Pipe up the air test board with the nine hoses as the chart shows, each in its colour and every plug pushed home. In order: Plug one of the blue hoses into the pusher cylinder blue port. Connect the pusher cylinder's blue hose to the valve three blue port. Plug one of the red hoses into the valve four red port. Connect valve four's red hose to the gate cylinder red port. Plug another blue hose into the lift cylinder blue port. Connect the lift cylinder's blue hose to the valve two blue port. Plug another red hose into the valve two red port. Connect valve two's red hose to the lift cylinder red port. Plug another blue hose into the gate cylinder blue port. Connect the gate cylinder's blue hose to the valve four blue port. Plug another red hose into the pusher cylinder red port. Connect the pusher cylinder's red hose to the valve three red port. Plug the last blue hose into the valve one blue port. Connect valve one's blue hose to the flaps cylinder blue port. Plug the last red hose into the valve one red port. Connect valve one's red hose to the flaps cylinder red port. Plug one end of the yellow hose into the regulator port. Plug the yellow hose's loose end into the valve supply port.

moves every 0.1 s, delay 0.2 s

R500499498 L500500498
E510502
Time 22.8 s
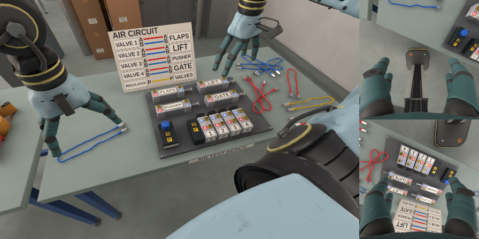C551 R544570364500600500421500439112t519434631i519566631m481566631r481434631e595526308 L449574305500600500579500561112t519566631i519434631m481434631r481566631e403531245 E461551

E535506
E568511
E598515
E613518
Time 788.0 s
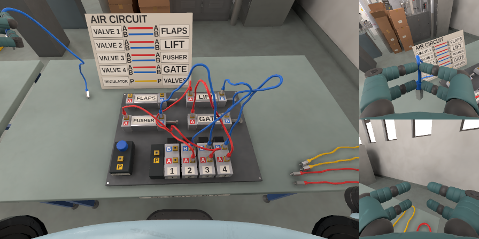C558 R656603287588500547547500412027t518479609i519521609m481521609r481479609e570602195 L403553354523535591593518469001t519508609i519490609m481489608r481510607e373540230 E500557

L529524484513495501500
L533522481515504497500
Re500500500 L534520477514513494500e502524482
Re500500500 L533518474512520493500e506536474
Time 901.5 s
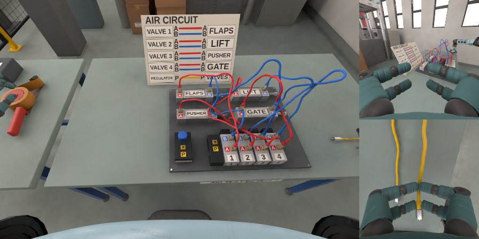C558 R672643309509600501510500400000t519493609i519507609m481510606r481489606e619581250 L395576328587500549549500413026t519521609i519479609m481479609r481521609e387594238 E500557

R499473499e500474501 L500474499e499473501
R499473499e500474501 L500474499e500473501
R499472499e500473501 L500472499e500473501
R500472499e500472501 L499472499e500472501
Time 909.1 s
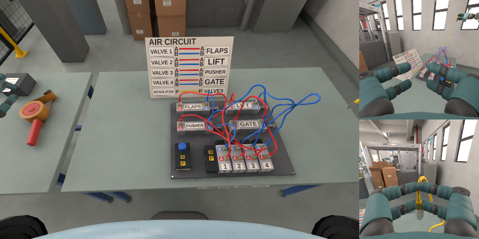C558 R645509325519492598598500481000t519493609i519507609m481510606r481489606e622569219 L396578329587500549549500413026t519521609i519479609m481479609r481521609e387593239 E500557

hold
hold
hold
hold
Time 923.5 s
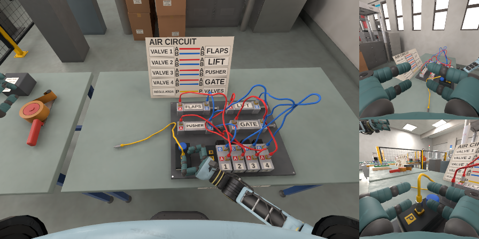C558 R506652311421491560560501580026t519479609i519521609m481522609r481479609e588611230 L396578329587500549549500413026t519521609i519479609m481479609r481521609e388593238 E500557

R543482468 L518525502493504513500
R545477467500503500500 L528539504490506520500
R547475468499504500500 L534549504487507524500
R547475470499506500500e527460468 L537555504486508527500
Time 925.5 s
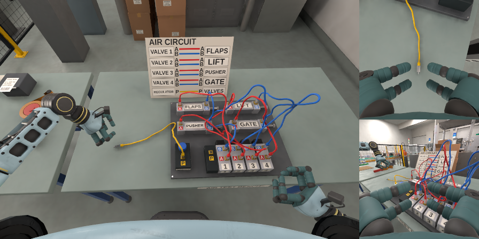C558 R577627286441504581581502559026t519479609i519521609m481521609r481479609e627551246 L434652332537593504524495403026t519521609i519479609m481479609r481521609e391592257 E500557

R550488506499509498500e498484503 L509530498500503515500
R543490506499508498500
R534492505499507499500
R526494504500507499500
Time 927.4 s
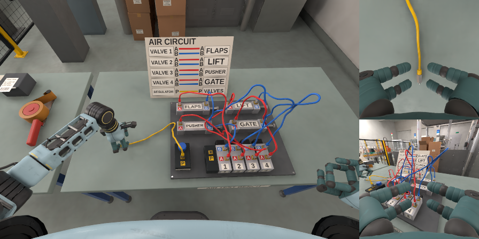C558 R607620290457509590590500544026t519479609i519521609m481521609r481479609e625540250 L439670332509600501520500402026t519521609i519479609m481479609r481521609e401599264 E500557

L500520499
L501517499
L500514499
L500511499
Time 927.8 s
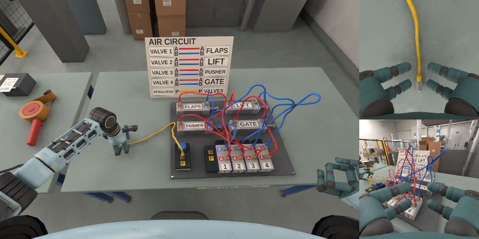C558 R607620290457509590590500544026t519479609i519521609m481521609r481479609e625539250 L439677332509600502520500402026t519521609i519479609m481479609r481521609e403601264 E500557

L500508499
L500505499
hold
R499499499
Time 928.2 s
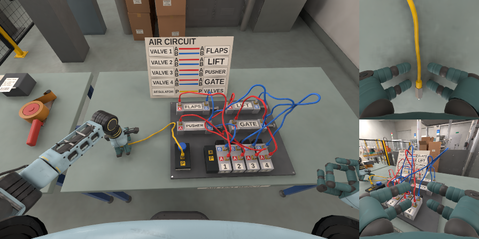C558 R607620290457509590590500544026t519479609i519521609m481521609r481479609e625540250 L439681332508600502520500402026t519521609i519479609m481479609r481521609e405602264 E500557

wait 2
L499502499t500495500i500505500m500505501r500496501
L499503499
Lt500495500i500505500r500496501
Lt500495500i500505500m500504501r500496501
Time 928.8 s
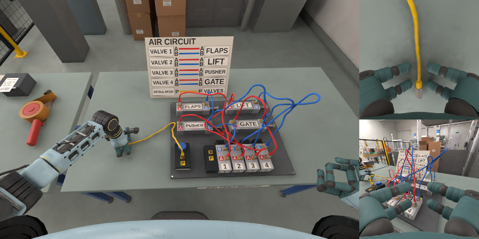C558 R607620290457509590590500544026t519479609i519521609m481521609r481479609e625539251 L439681332508600502520500402021t519518609i519481609m481481609r481519608e405602265 E500557

Lt500495500i500505500m500504501r500496501
Lt500495500i500505500m500504501r500496501
Lt500495500i500505500m500504501r500496501
Lt500495500i500505500m500499501r500501501
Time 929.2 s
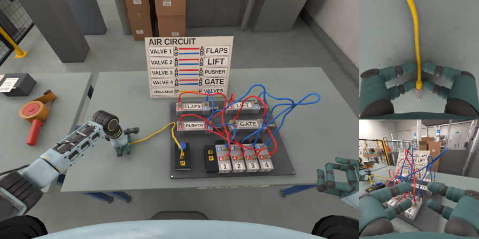C558 R607620290457509590590500544026t519479609i519521609m481521609r481479609e625539251 L439681332508600502520500402009t519512609i519487609m481487608r481514608e405602265 E500557

Lt500495500i500505500
Lt500495500i500505500
Li500506499
Lt500498497i500504497m500502500r500498500
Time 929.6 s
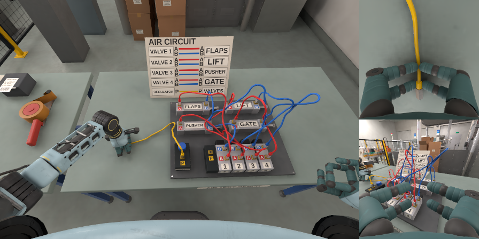C558 R607620290457509590590500544026t519479609i519521609m481521609r481479609e625539251 L439681332508600502520500402000t519507610i519491610m481488608r481513608e405602265 E500557

Lt500495495i500507494m500506498r500494498
Lt500493494i500511492m500509496r500491496
Li500510492m500508496r500492496
hold
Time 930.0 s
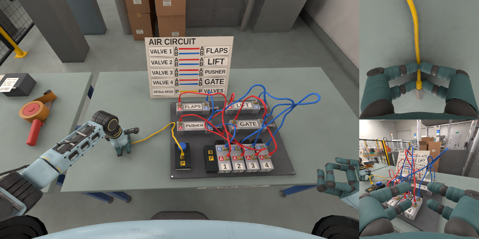C558 R607620290457509590590500544026t519479609i519521609m481521609r481479609e625539251 L439681332508600502520500402000t519507610i519492610m481489608r481512607e405602265 E500557

L499501499
L498499499498500499500
L496497500495501499500
L491496501490502498500
L487495501485503497500
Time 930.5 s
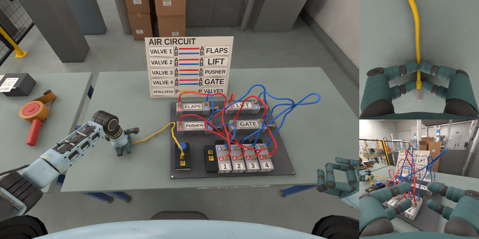C558 R607620290457509590590500544026t519479609i519521609m481521609r481479609e625539251 L439681332508600502520500402000t519507610i519492610m481489608r481511607e405602265 E500557

L482495502482505496500m500508495
L479495502480507497500
L477497503480508497500
L476498503481508498500
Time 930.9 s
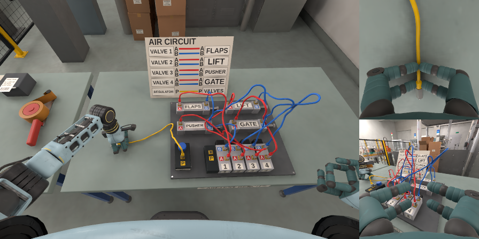C558 R607620290457509590590500544026t519479609i519521609m481521609r481479609e625539250 L436680332511598486517484403000t519507610i519492610m481489608r481511608e408600271 E500557

L479499502487507499500
L483500501493506500500
L487501500
L491501500500503500500
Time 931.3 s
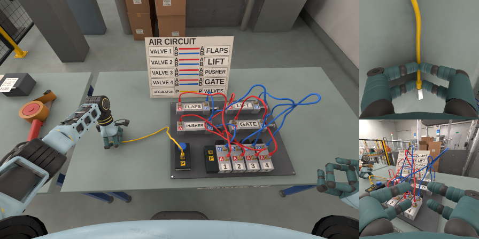C558 R607620290457509590590500544026t519479609i519521609m481521609r481479609e625539250 L428679333512592464507463407000t519507610i519492610m481489608r481511608e418595284 E500557

hold
hold
L499500499
L499500499500500501500
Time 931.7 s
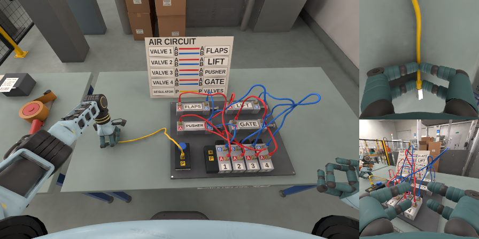C558 R607620290457509590590500544026t519479609i519521609m481521609r481479609e625539250 L425680333510592462503461408000t519507610i519492610m481489608r481511608e420593287 E500557

hold
hold
Lt500495495i500508493m500506495r500494496
Lt500503498i500500497m500500499r500501499
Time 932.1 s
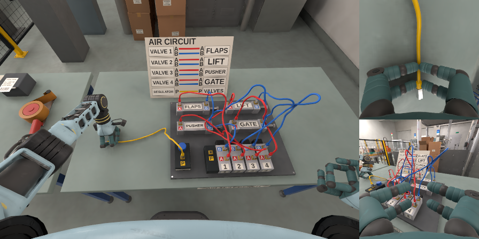C558 R607620290457509590590500544026t519479609i519521609m481521609r481479609e625539250 L424680333510592461503461408000t519507610i519492610m481489608r481511608e421593287 E500557

Lt500511499i500491499m500493500r500508501
Lt500513500i500487500m500491501r500510501
Lt500511501i500488501m500490502r500509501
Lt500505500i500493500m500491502r500504500
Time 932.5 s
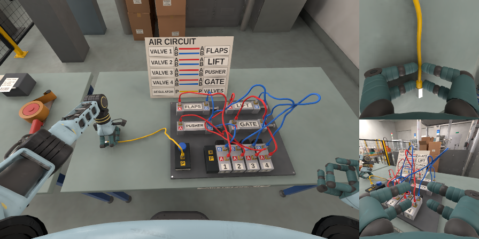C558 R607620290457509590590500544026t519479609i519521609m481521609r481479609e625539250 L424680334509592462503461408010t519514609i519488608m481486607r481515608e421593287 E500557

Lm500491502
L499501499m500492503
L499500499500500499500
L499499499m500493504
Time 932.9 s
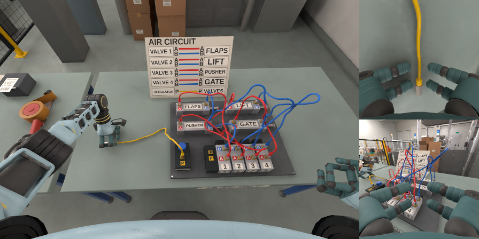C558 R607620290457509590590500544026t519479609i519521609m481521609r481479609e625539251 L424680334509592462504461408026t519521609i519479609m481481607r481521609e420593287 E500557

L499499499504499500500m500493504
L498499500511498501500m500493504
L498499499517497501500m500494504
L498498499521497501500m500495504
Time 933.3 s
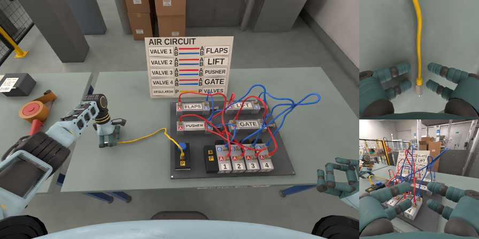C558 R607620290456509590590500544026t519479609i519521609m481521609r481479609e625539250 L424679334509593464504464407026t519521609i519479609m481478608r481521609e419593286 E500557

L498498499522497501500
L499499499522497501500m500498502
L500499500518497500500m500503498
Lm500505497
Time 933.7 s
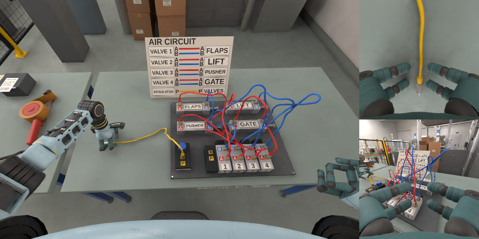C558 R607620290456509590590500544026t519479609i519521609m481521609r481479609e625539250 L424679335508599488508487401026t519521609i519479609m481474612r481521609e406598273 E500557

L500499499505500499500
Lm500503499
hold
hold
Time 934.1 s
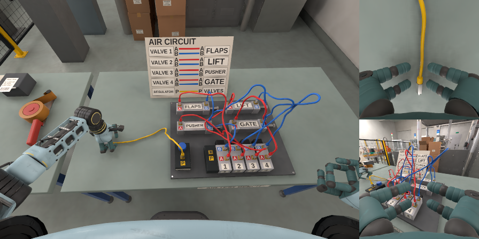C558 R607620290456509590590500544026t519479609i519521609m481521609r481479609e625539250 L424679335508600500510500400026t519521609i519479609m481478609r481521609e401598265 E500557

L501501498505503500500
L502502497509506500500
L502504496509506500500
L501504497505503500500
L500505499
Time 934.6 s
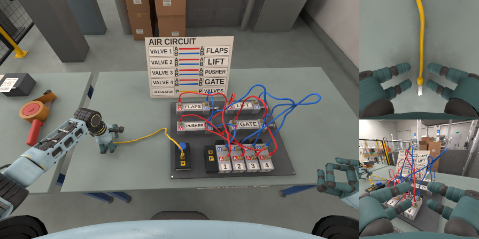C558 R607620290456509590590500544026t519479609i519521609m481521609r481479609e625539250 L424679335508600505506505400026t519521609i519479609m481479609r481521609e399598263 E500557

L500504500
hold
Lr500501501
Lr500501502
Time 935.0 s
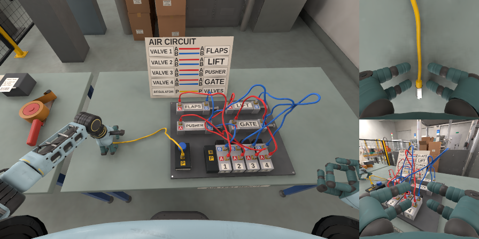C558 R607620290457509590590500544026t519479609i519521609m481521609r481479609e625539251 L425681335508599509504509400026t519521609i519479609m481479609r481520608e399598262 E500557

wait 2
L500504499t500499500i500502500m500502499r500500501
L500505499t500496498i500506497m500507496r500495498
L500505500t500492495i500512493m500512493r500490495
L500504500t500490494i500514491m500514491r500488493
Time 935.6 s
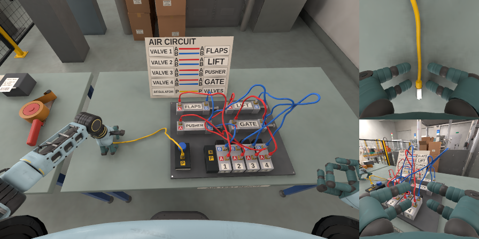C558 R607620290457509590590500544026t519479609i519521609m481521609r481479609e625540251 L425681335508599509504509400025t519521609i519479609m481480609r481519607e399599262 E500557

L499502500t500493496i500510494m500510494r500491496
Lt500504503i500493506m500492506r500507507
Lm500490508r500509508
Lm500490507r500511508
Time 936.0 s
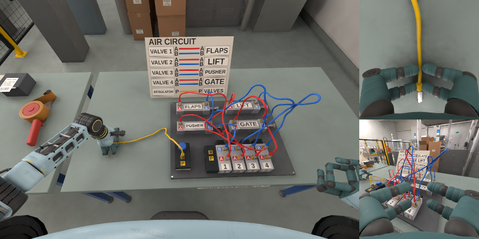C558 R607620290457509590590500544026t519479609i519521609m481521609r481479609e625539250 L425682335508599509504509400004t519512606i519492601m481489603r481512603e400599262 E500557

Lt500497502i500503503m500501504r500501506
Li500504501m500503502r500498504
Lt500495500i500505500m500505500r500498502
Lt500494500i500505500m500505500r500497502
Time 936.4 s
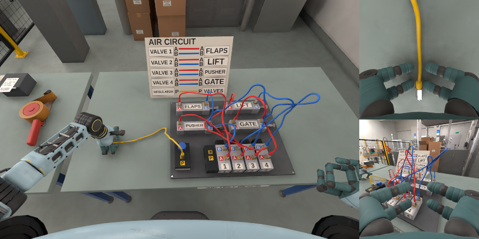C558 R607620290456509590590500544026t519479609i519521609m481521609r481479609e625540251 L425681335508599509504509400014t519515609i519485609m481483609r481514607e399599262 E500557

Lt500495499i500505500m500505500r500497502
Lt500495500i500505500m500499501r500502502
Lt500495500i500505500
Lt500495500i500505500
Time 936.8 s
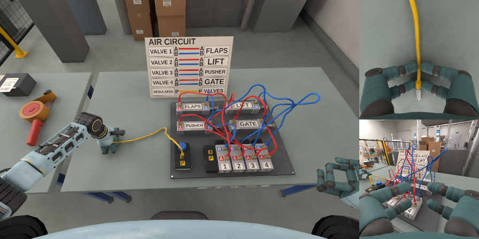C558 R607620290457509590590500544026t519479609i519521609m481521609r481479609e625540251 L425681335508599509504509400002t519509609i519491609m481487609r481511607e399599262 E500557

Lt500498498i500504497m500502499r500499501
Lt500494495i500509492m500509495r500493497
Lt500491492i500514488m500513491r500488493
Lt500490491i500515487m500514490r500488492
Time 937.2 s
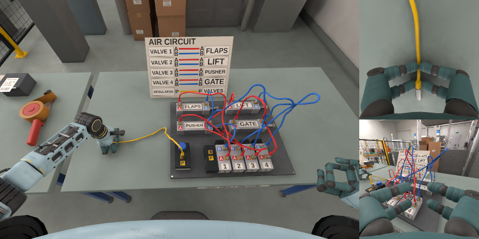C558 R607620290457509590590500544026t519479609i519521609m481521609r481479609e625539251 L425681335508599509504509400000t519508610i519492610m481486608r481511607e399599262 E500557

Lt500490492m500513491r500489493
Li500514488
hold
hold
L499500499500500500500
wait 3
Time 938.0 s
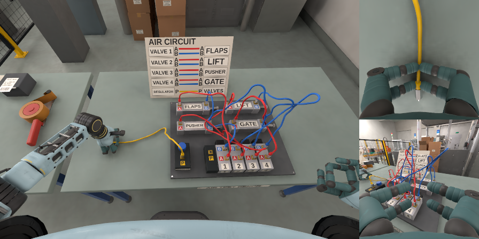C558 R607620290457509590590500544026t519479609i519521609m481521609r481479609e625539251 L425681335508599509504509400000t519507609i519492609m481488607r481509606e399599262 E500557

L499500499
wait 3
Lt500491493
Lt500495495i500509492m500509494r500494496
Lt500503498i500499497m500502499r500501500
Lt500507500i500493500m500498502r500505503
Lt500507501i500492501m500497502r500506503
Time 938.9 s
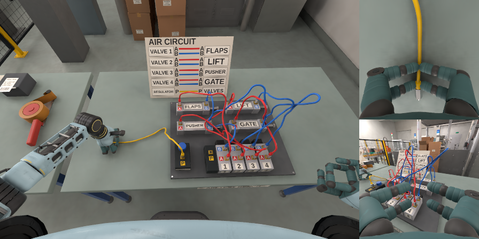C558 R607620290457509590590500544026t519479609i519521609m481521609r481479609e625539250 L425681335508599509504509400000t519508609i519492609m481488608r481509607e399599262 E500557

Lt500505501i500494501m500497501r500506503
hold
Li500499500r500505503
L500502499r500505504
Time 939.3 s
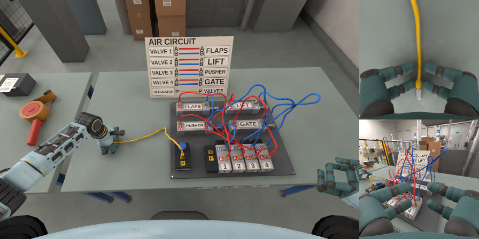C558 R607620290457509590590500544026t519479609i519521609m481521609r481479609e625539250 L425681335508599509504509400014t519515609i519485609m481485609r481513607e399599262 E500557

L500505499r500506504
L500508498m500499501
Lr500506505
hold
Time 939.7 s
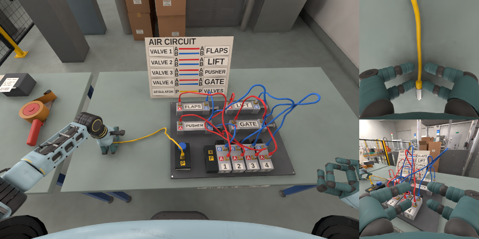C558 R607620290457509590590500544026t519479609i519521609m481521609r481479609e625539251 L425681335508599509504509400014t519515609i519485609m481485609r481513607e399599262 E500557

Lt500500501r500507507
Lm500500502r500508507
hold
Lt500500501r500509508
hold
Lt500499501i500501500r500508508
L500507499500500498500t500495500i500505500m500504501r500499504
Lr500498503
L500507499499500497500t500495500i500505500m500504501r500498503
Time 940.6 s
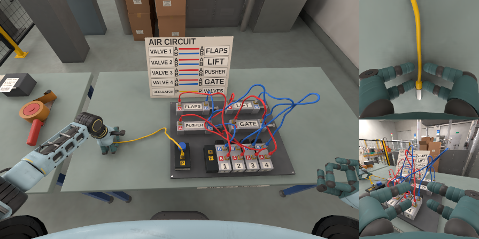C558 R607620290457509590590500544026t519479609i519521609m481521609r481479609e625540251 L424681336507599510503509400013t519514609i519485609m481485608r481513607e399599263 E500557

Lt500495500i500505500m500499501r500503503
Lt500495500i500505500
Lt500495500i500506500
L500507499500500499500t500498498i500504497m500502500r500500501
